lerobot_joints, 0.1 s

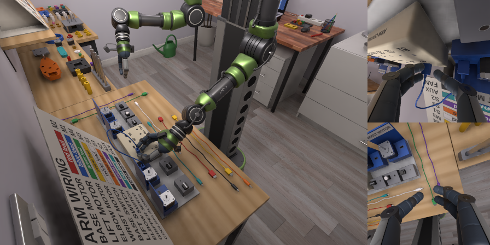R joints 17 -14 111 45 -91 87, 413 -227 955, 17 4 -98, -23 -97 -8, 20, tips 0 -19 146, 12 18 147, -12 18 147. L joints 3 -10 78 -45 -7 -60, 546 176 874, 68 -52 -52, 56 82 -9, 18, tips 0 18 145, 12 -17 146, -12 -18 146. Torso joints 795. Base. Camera 721 663 1502, -43 -57 -70, -81 59 2
{"right_j1.pos": 17.0, "right_j2.pos": -14.1, "right_j3.pos": 111.2, "right_j4.pos": 45.3, "right_j5.pos": -90.7, "right_j6.pos": 86.6, "right_grip.pos": 16, "right_thumb_x.pos": 0.0, "right_thumb_y.pos": -19.1, "right_thumb_z.pos": 145.9, "right_index_x.pos": 11.5, "right_index_y.pos": 17.7, "right_index_z.pos": 146.8, "right_middle_x.pos": -11.5, "right_middle_y.pos": 17.9, "right_middle_z.pos": 146.7, "left_j1.pos": 2.8, "left_j2.pos": -10.1, "left_j3.pos": 77.9, "left_j4.pos": -45.3, "left_j5.pos": -7.1, "left_j6.pos": -59.9, "left_grip.pos": 14, "left_thumb_x.pos": 0.0, "left_thumb_y.pos": 18.0, "left_thumb_z.pos": 145.4, "left_index_x.pos": 11.5, "left_index_y.pos": -16.7, "left_index_z.pos": 146.4, "left_middle_x.pos": -11.5, "left_middle_y.pos": -17.8, "left_middle_z.pos": 146.5, "t1.pos": 794.8, "forward.pos": 0.0, "left.pos": 0.0, "turn_left.pos": 0.0}

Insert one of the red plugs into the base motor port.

{"right_j1.pos": 17.0, "right_j2.pos": -14.1, "right_j3.pos": 111.2, "right_j4.pos": 45.3, "right_j5.pos": -90.7, "right_j6.pos": 86.6, "right_grip.pos": 16, "right_thumb_x.pos": 0.0, "right_thumb_y.pos": -19.0, "right_thumb_z.pos": 145.9, "right_index_x.pos": 11.5, "right_index_y.pos": 17.7, "right_index_z.pos": 146.4, "right_middle_x.pos": -11.5, "right_middle_y.pos": 18.1, "right_middle_z.pos": 146.8, "left_j1.pos": 2.8, "left_j2.pos": -10.2, "left_j3.pos": 78.1, "left_j4.pos": -45.0, "left_j5.pos": -7.2, "left_j6.pos": -60.2, "left_grip.pos": 15, "left_thumb_x.pos": 0.0, "left_thumb_y.pos": 19.1, "left_thumb_z.pos": 146.1, "left_index_x.pos": 11.5, "left_index_y.pos": -18.3, "left_index_z.pos": 146.6, "left_middle_x.pos": -11.5, "left_middle_y.pos": -17.9, "left_middle_z.pos": 146.9, "t1.pos": 794.9, "forward.pos": 0.0, "left.pos": -0.1, "turn_left.pos": 0.0}
